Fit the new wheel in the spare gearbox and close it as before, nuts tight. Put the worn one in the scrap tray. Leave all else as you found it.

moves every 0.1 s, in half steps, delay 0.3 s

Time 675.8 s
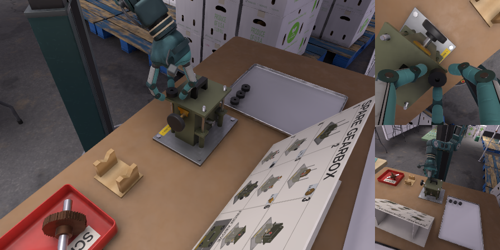C545 R490602384500600500408500540035t500475652i523513652m478513653e451554453

Rt500539473i457475458m545474456
Rt500534477i461477464m540477463
R502498498500504500500t500529482i466480473m535480472
R500498498500518500500t500530481i464479470m536479470
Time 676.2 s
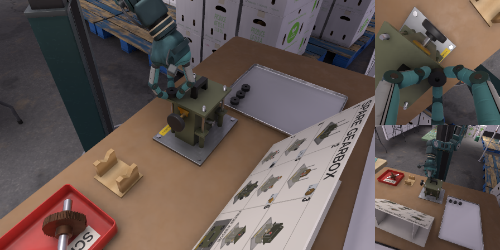C545 R490602384500600500408500540023t500480651i517510651m483510651e451554453

R500498498500524500500t500533478i461477465m540477464
Rt500534477i460477463m540477463
Rt500533478i461477465m540477464
Rt500536474i458476459m542476458
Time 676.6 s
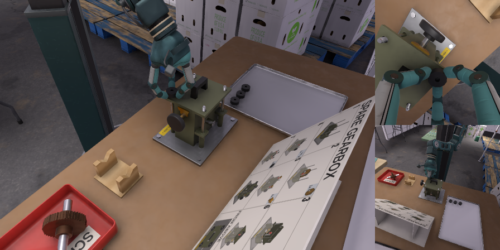C545 R490602384500600500413500549023t500480651i517510651m483510651e451554454

hold
R500498498498506500500m542476459
R500498498498518500500t500536475
R500498498500522500500
R500498498500514498500t500535476i459476461m542476461
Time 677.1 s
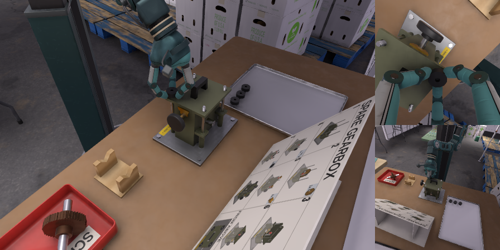C545 R490602384500600500415500552023t500480650i517510650m483510651e451554454

Rt500530481i463478469m537479469
Rt500529482i464479470m536479470
Rt500533479i461477465m540477465
R500498498500506500500t500536475i458475459m543476459
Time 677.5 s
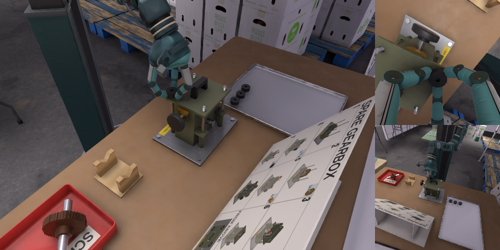C545 R490602384501600500421501561023t500480650i517510651m483510651e451554456

R500498498500518500500
R500498498500522500500
R498498498500514500500
hold
hold
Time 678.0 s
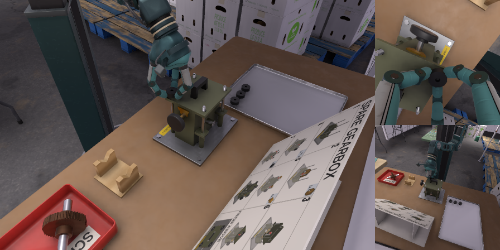C545 R490602384500600500426500567023t500480650i517510650m483510651e451554456

R498498498498514500500
R498498498500524500500
R498498498500518500500
hold
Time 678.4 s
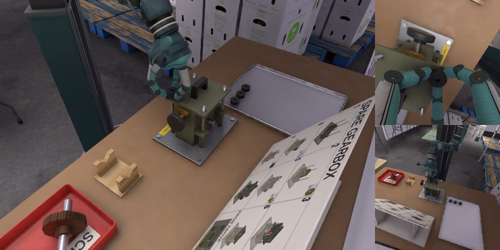C545 R490602384500600500430500571023t500480650i517510650m483510651e451554457

hold
Rt500528483i465479472m535480472
Rt500510495i486492493m514492493
Rt500499500i500500501m500500501
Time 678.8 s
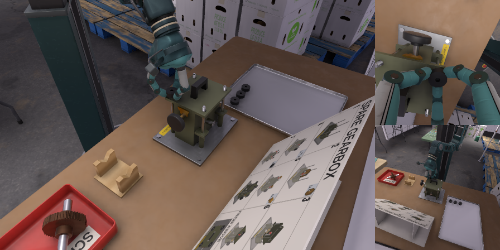C545 R490602384500600500438500578023t500480650i517510650m483510651e451554457

Rt500499500i501500500m499500500
Rt500499500i501501500m499500500
Rt500499499i501501499m499500499
Rt500494500i505503500m495503499
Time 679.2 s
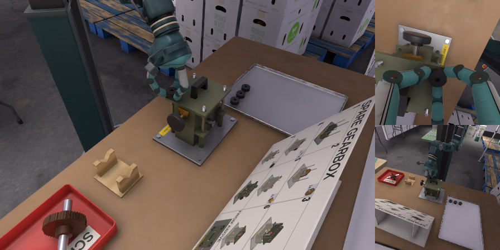C545 R490602384500600500438500578028t500478651i519511652m481511652e451554457

Rt500491501i507504501m493504500
R500500502t500493501m493504500
Rt500497501m496502501
R502500502500498500500t500499501
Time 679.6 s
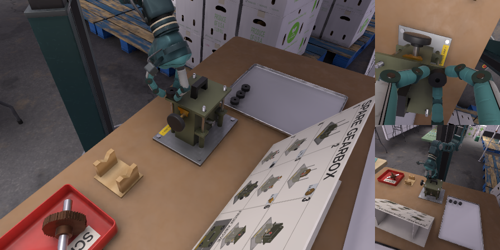C545 R490602384500600500438500578038t500473651i523513651m476514651e451554457

R500492500500488500500m500500501
R500484500500472500500i501501500
R500486500500444502500
R500496500500418502500
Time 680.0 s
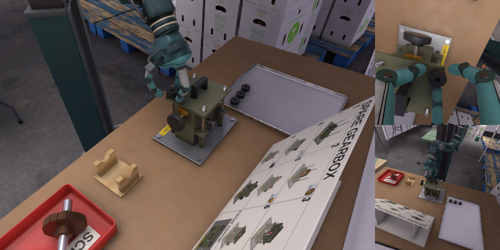C545 R490601384500600500435501576045t500469652i526515652m472516652e451554457

R500500500502408500500
R498500498502404500500
R498498498500404500500
R500500498500410498500
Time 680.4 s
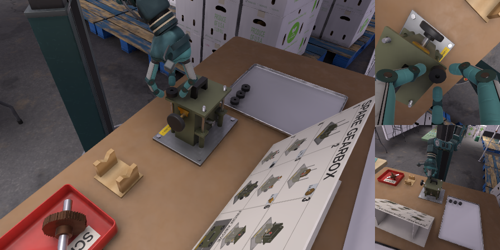C545 R490599385499600500405499530046t500469652i527516652m472516653e452553451

R500510500502434500500
R500516500502460500500
R500512500500482500500
hold
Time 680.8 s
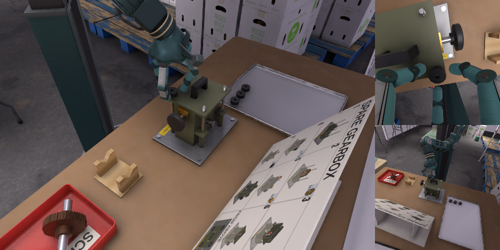C545 R490600384500600500405500467046t500469652i527516652m473516653e454551442

hold
hold
hold
Rt500505500i496498500m505497500
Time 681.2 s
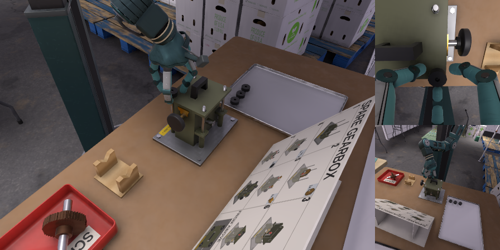C545 R490602384500600500408500460046t500469652i527516652m473516653e454550440

Rt500511500i491495500m510494500
Rt500512500i490494500m511494500
Rt500504499i495497499m506496498
R500502500t500516492i480489489m521488488
Rt500528483i467481474m534481473
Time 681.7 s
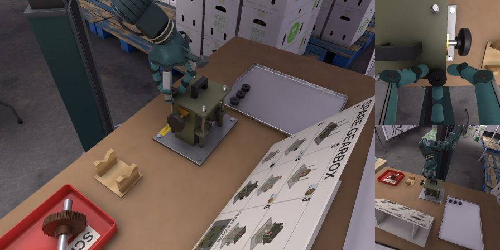C545 R490602384500600500408500460030t500477653i521512652m480511653e454550440

R500500500500512500500t500535476i459476463m540477462
R498498500500532500500t500537474i458475459m542476458
R498498500500544500500
R498498500500548500500t500535475m541476459
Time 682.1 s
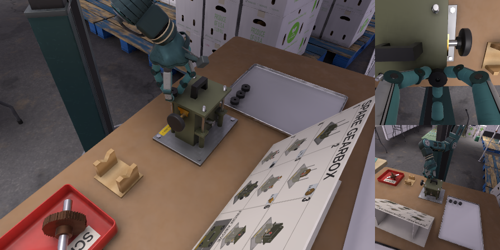C545 R490602384500600500407500463024t500480651i518510651m483510651e454551441

R498498500500550500500
R498496498500550500500
R498496498498550500500
R498496498498550500500
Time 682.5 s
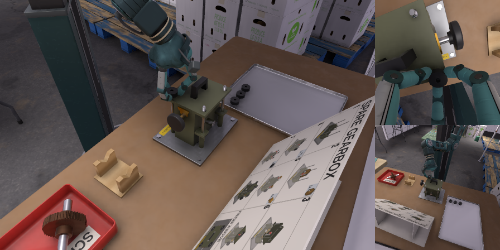C545 R490602384500600500400500497023t500480650i518510650m483510650e452552446

R498496500500550500500
R498496500500548500500
R498496500498548500500
R498496500498550500500
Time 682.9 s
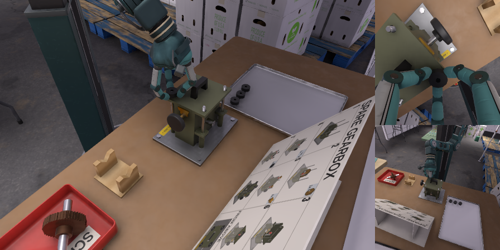C545 R490602384500600500406500535023t500480650i518510650m483510650e451553452

R498496500500550500500
R498496500500550500500
R498496500498538500500
R498496502498518500500
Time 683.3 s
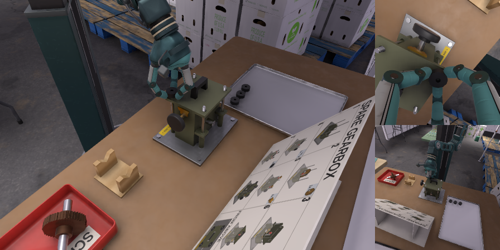C545 R490602384500600500425500566023t500480650i518510650m483510651e451554456

hold
hold
Rt500528483i465480472m534480472
Rt500510495i486492493m513492493
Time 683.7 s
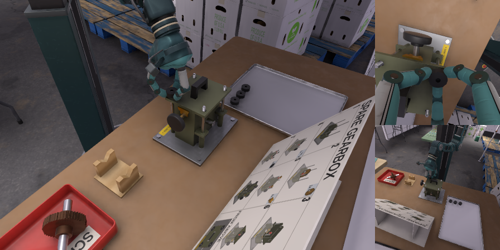C545 R490602384500600500438500578023t500480650i518510650m483510650e451554457

Rt500499500i500500501m500500501
Rt500499500i501500500m499500500
Rt500499500i501501500m499501500
Rt500499499i501501499m499501499
Rt500495500i505503500m494503500
Rt500492500i506504500m492505500
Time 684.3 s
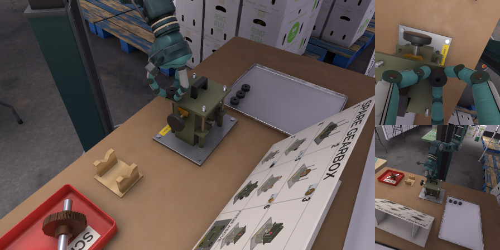C545 R490602384500600500438500578028t500477651i520511652m481511652e451554457

Rt500493502i505503501m493504501
R500500500t500497501i503502501
R500498500500498500500t500499501i502501501
R500490500500488500500
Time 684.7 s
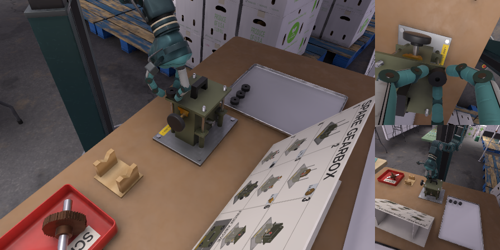C545 R490602384500600500438500578041t500471651i524514651m475514651e451554457

R502484500500474500500
R500488500500446500500
R498496500502418500500
R500500498502406500500
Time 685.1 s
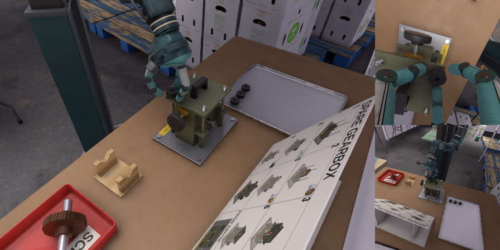C545 R490600384500600500433500574045t500469652i527515652m473516652e451554456

R500500496500404500500
R500500498500404500500
R502502498500408500500
R502508498500434500500
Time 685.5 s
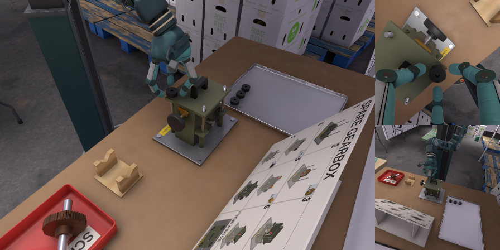C545 R490599384500600500402500522045t500469652i527515652m473516652e452553449

R500516498502462500500
R500512500502482500500
R500504500
hold
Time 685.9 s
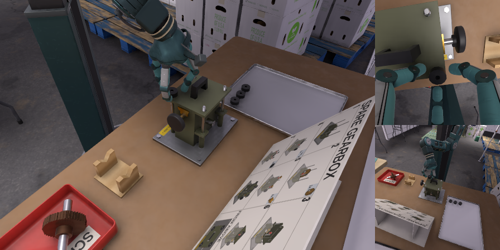C545 R490601384500600499407500464046t500469652i527515652m473516652e454550440

hold
Rt500505500i495497500m504498500
Rt500510500i490494500m509495500
Rt500511500i490494500m510494500
Rt500504499i495497498m505497498
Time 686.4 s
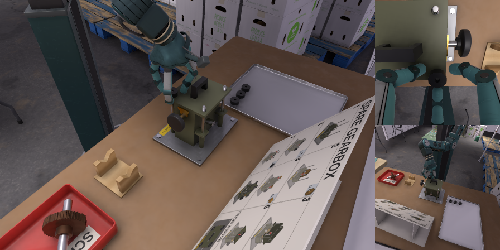C545 R490602384500600500408500460045t500469652i527515652m473516652e454550440

Rt500516493i479488488m521488489
Rt500529482i463479470m536479471
Rt500537474i455474456m544475459
Ri455474455m543475459
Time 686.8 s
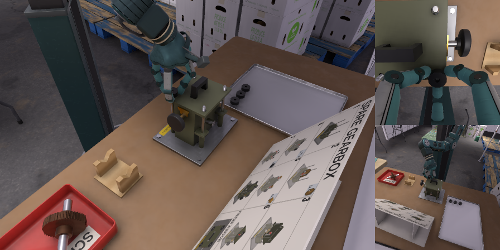C545 R490602384500600500408500460028t500478652i519511652m480511652e454550440

R502498502500510500500t500536474
R500498502500526500500
R500498502502536500500
R500498502502542498500
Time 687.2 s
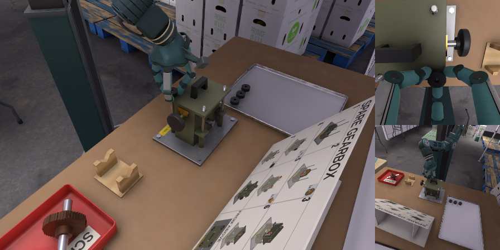C545 R490602384500600499408500462024t500480651i518510652m483510651e454550441

R500498502500542498500i457475457
R500498504500542500500
R500498504500544500500
R500498502500544500500
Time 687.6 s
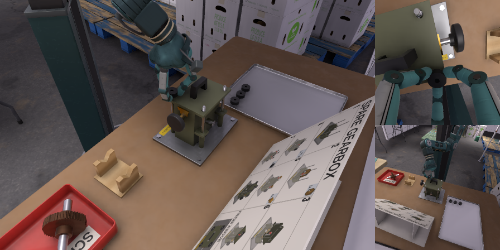C545 R490602384500600500401500489023t500481650i517510651m482510651e453552446

R500498502500542500500
R500498502500542500500
R500498502500544500500
R500498502500544500500
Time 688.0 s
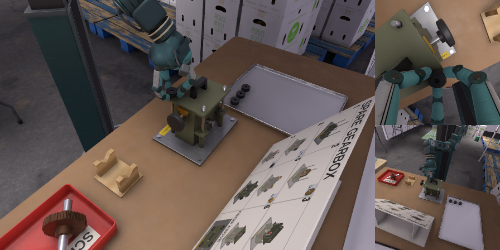C545 R490602384500600500402500521023t500481650i517510651m482510651e452553451

R500498502498544500500
R500498504500544498500
R500498502500544498500
R502498502500544500500
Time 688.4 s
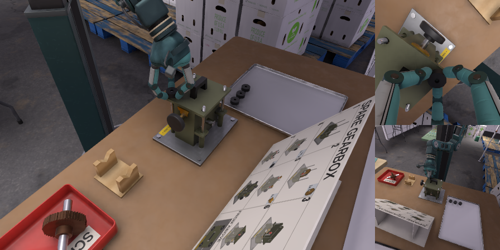C545 R490602384500600500414500551023t500481650i517510651m482510651e451554455

R502498502498532500500
R502498502498516500500
hold
R502498502500500500500
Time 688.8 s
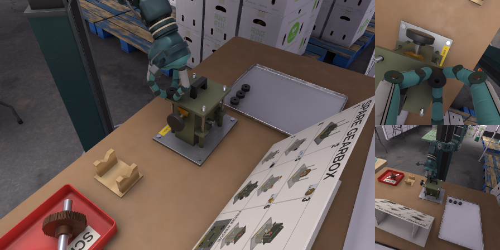C545 R490602384500600500435500576023t500481650i517510651m482510651e451554457

hold
hold
R502498502500476500500
R502498502500452500500
R502498502500442500500
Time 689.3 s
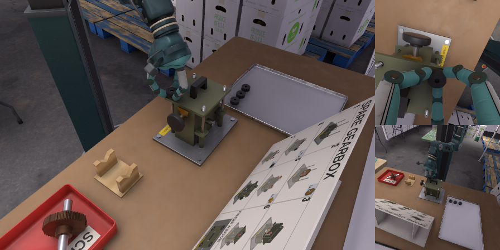C545 R490602384500600500438500578023t500481650i517510651m482510651e451554457

R500498504500440500500
R500498504500442500500
R500498504500442500500
R498498504500442498500
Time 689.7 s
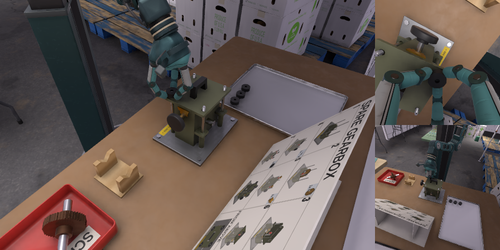C545 R490602384500600500415500553023t500481650i517510651m482510651e451554454

R498496502500446498500
R498496502500466500500
hold
hold
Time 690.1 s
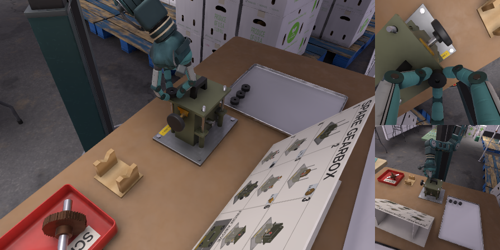C545 R490602384500600500401500513023t500481650i517510651m482510651e452553448

R498496504500478500500
R498496504500458500500
R498498502500452500500
R498496502500452500500
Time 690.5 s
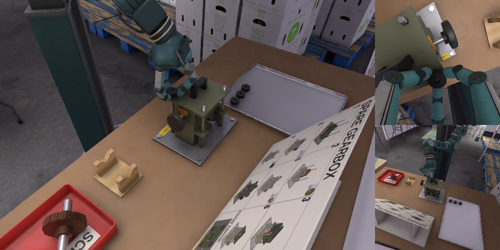C545 R490602384500600500400500501023t500481650i516510651m482510651e452552446

R498498504500450500500
R498498502500450500500t500534476i458476458m543475458
R496498502502452500500
R496498502502456500500
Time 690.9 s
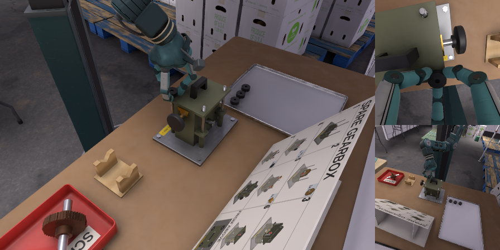C545 R490602384500600499406500466023t500481650i516509651m482510651e454550441

R496498502500472500500
hold
hold
Rt500527484i465480472m535479472
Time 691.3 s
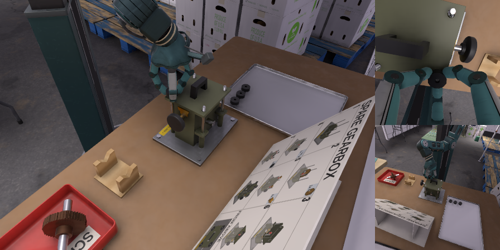C545 R490602384500600500423500437022t500481650i516509651m482510651e456548436

Rt500510495i486492493m514492493
Rt500499500i500500501m500500501
Rt500499500i501500500m499500500
Rt500499500i501501500m499500500
Rt500499499i501500499m499501499
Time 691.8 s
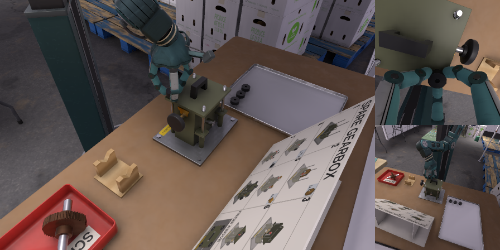C545 R490602384500600500424500435024t500480650i517510651m481511651e456548436

Rt500497499i502501499m497502499
hold
Rt500498500m498501500
Rt500501500
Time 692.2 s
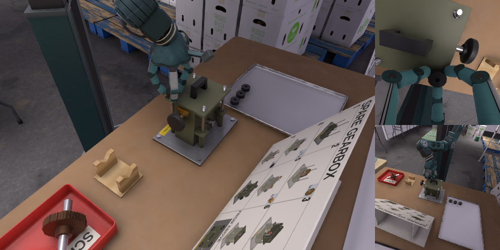C545 R490602384500600500424500435030t500477650i520512652m479512651e456548436

R500498500
R500486500500508500500
R500476500500514500500
R500484500500510500500
Rt500498501i502501501m499500501
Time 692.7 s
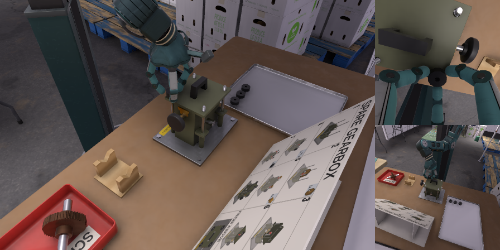C545 R490601384500600500423500436033t500476650i521512651m477513651e456549436

Rt500496502i503502501m498501501
Rt500496502
R500496500500502500500t500496502i503501501
R500478500500514500500
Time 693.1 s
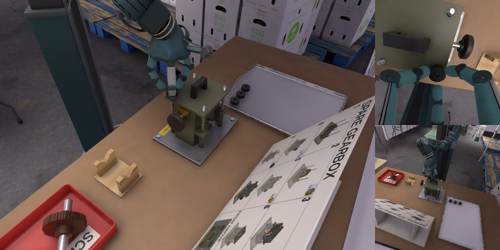C545 R490599384500600500420500441034t500476650i522513652m477513652e456549437

R502462502500528500500
R511462515500528500500t500499500
R522470530500520500500
R538484549
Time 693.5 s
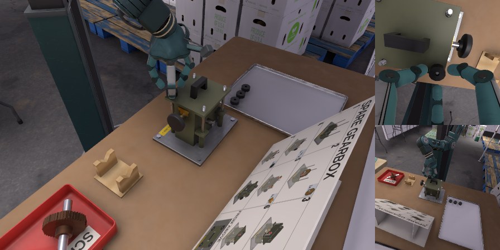C545 R490595384500600500415500447040t500471653i525514653m476514652e455549438

R549496564
R554502572500498500500
R554502574502496500500
R556504570502496500500
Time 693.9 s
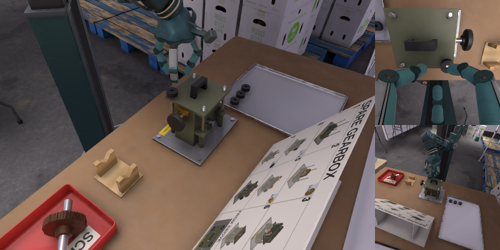C545 R496590392500600500409500458041t500471653i525514653m476514652e456552445

R559508562500496500500
R564518553500494498500
R570528545500492498500
R572534543502490498500
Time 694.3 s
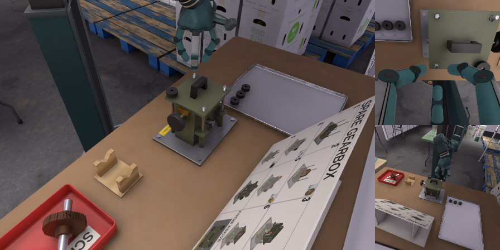C545 R509591408499600500411499455041t500471653i525514653m476514652e457553452

R574534542502488498500
R571534541500490498500
R569536541500490498500
R565538541500490498500
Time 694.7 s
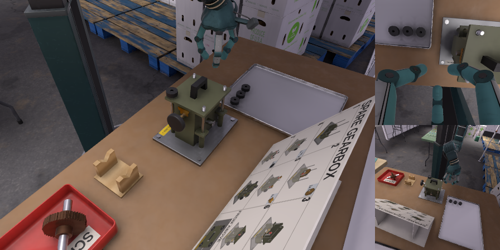C545 R524597419499600500414500450041t500471653i525514653m476514652e462552453

R565542539500492498500
R561550539500494498500
R555556538
R549560532
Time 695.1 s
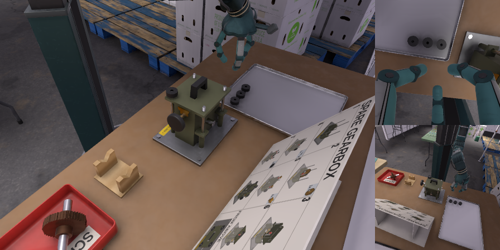C545 R539605428499600500418499443041t500471653i525514653m475514652e470550453

R542564527
R525564516
R511558507
R502536502
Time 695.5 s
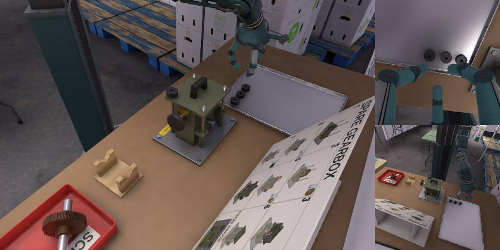C545 R551618436499600500419499442041t500471653i525514653m475514652e479547452

hold
hold
hold
R498514500
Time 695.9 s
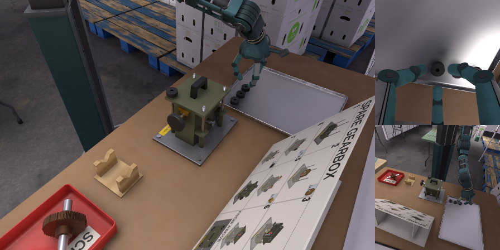C545 R553628438500600500419500442041t500471653i525514653m475514652e483545451

R496528502
R498528502
R500524500
R500524500
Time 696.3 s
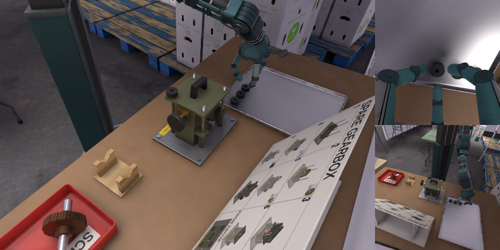C545 R553630438500600500419500442041t500471653i525514653m475514652e484544451

R500520500
R498512500
hold
hold
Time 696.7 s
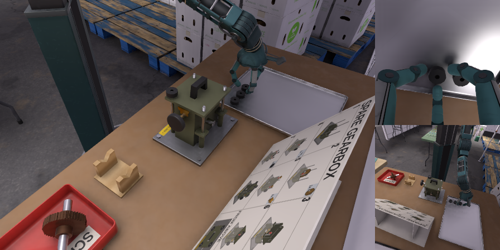C545 R553636438500600500419500442041t500471653i525514653m475514652e488542449

Rt500503500i497498500m501499501
Rt500509500i495497500m506496501
Rt500510500m509495500
Rt500505500i495497500m505497500
Rt500504500i495497500m504497500
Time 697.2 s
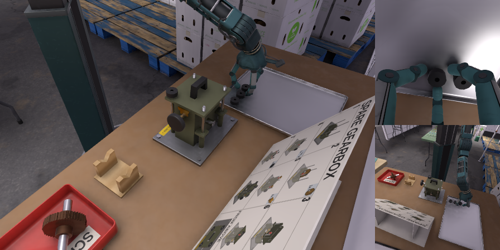C545 R553637438500600500419500442039t500472653i524514653m476514653e488541449

Rt500506497i492495496m507496496
Rt500516493i481489489m520489489
Rt500520489i475485483m526485483
Rt500515493i480488489m520489489
